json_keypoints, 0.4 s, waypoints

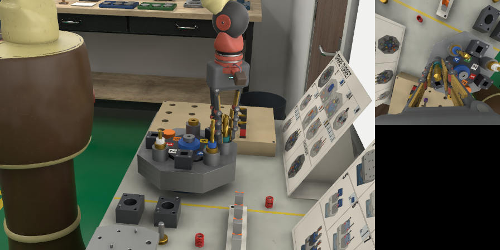R 489 -441 90, 0 0 -100, -100 -4 0, 24. Base. Camera 119 -1421 572, 25 88 -41, 96 -26 2
{"arm": {"points": [488.7, -441.5, 210.1, 511.3, -440.5, 90.2, 467.1, -442.3, 90.1]}, "base": [0.0, 0.0, 0.000]}

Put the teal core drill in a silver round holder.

{"arm": {"points": [488.8, -441.3, 209.0, 518.8, -439.9, 89.1, 459.6, -442.2, 88.9]}}
